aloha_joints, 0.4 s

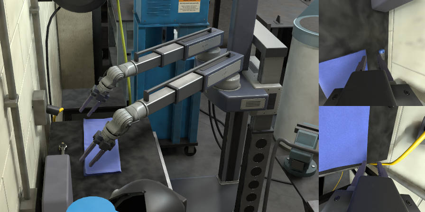R joints -36 139 148 -23 -60 -49, 754 233 63, 61 1 -79, 79 1 61, 33. L joints 39 162 159 25 -61 45, 757 623 63, 61 1 -80, 80 1 61, 33. Torso joints 797. Camera 748 2061 1137, -16 -85 -50, -99 17 4
[0.674, 0.162, 0.159, 0.437, -1.071, 0.793, 0.42, -0.620, 0.139, 0.148, -0.409, -1.047, -0.852, 0.41, 0.797]

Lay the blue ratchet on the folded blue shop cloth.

[0.682, 0.159, 0.156, 0.478, -1.045, 0.769, 0.42, -0.628, 0.136, 0.145, -0.449, -1.019, -0.828, 0.41, 0.797]
